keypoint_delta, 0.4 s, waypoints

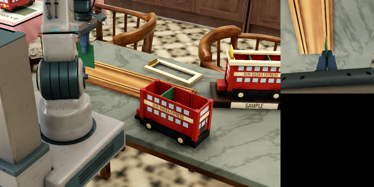R -201 645 1388, 0 100 0, -48 0 -88, 3. Base. Camera 774, 0 52 86, 100 -1 0

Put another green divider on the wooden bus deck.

R540420459493501498505501502 B500500500
